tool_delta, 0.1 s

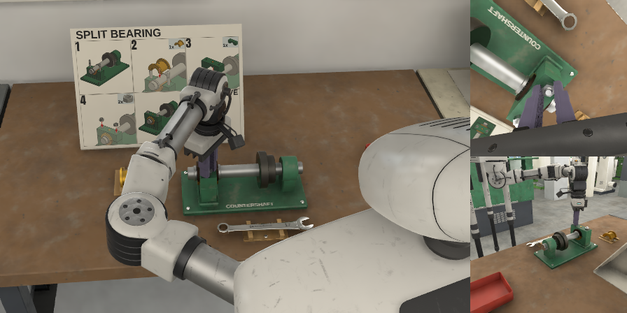R -32 910 934, 0 100 0, -53 0 -85, 16. Camera 1908, 2 68 73, 100 -3 0

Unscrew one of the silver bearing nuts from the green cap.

R500500501500500445484
